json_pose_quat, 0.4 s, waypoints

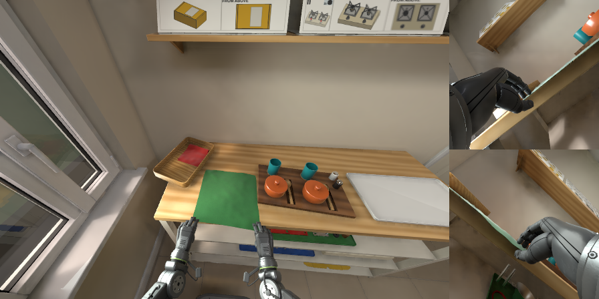R 390 -108 861, 81 9 -57, 57 6 82, 12, tips 13 26 104, 20 50 106, 6 51 105, -8 34 56, -18 33 50. L 391 149 862, 81 -9 -57, -57 6 -82, 11, tips 13 -27 105, 20 -50 106, 5 -51 105, -8 -34 55, -18 -33 50. Base. Head 4 42. Camera 134 6 1529, 74 5 -67, 7 -100 0
{"right": {"position": [0.390, -0.108, 0.861], "rotation": [0.309, 0.592, 0.661, 0.342], "gripper": 0.012, "thumb": [0.013, 0.026, 0.104], "index": [0.020, 0.050, 0.106], "middle": [0.006, 0.051, 0.105], "ring": [-0.008, 0.034, 0.056], "little": [-0.018, 0.033, 0.050]}, "left": {"position": [0.391, 0.149, 0.862], "rotation": [0.309, -0.594, 0.659, -0.343], "gripper": 0.011, "thumb": [0.013, -0.027, 0.105], "index": [0.020, -0.050, 0.106], "middle": [0.005, -0.051, 0.105], "ring": [-0.008, -0.034, 0.055], "little": [-0.018, -0.033, 0.050]}, "base": [0.000, 0.000, 0.000], "head": [0.070, 0.732]}

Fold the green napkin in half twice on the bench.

{"right": {"position": [0.389, -0.108, 0.863], "gripper": 0.000, "thumb": [0.013, 0.033, 0.104], "index": [0.020, 0.041, 0.105], "middle": [0.006, 0.042, 0.105], "little": [-0.018, 0.033, 0.049]}, "left": {"position": [0.389, 0.149, 0.864], "rotation": [0.309, -0.594, 0.658, -0.344], "gripper": 0.000, "thumb": [0.012, -0.037, 0.105], "index": [0.020, -0.040, 0.105], "middle": [0.005, -0.042, 0.106], "ring": [-0.009, -0.034, 0.056], "little": [-0.018, -0.032, 0.050]}}
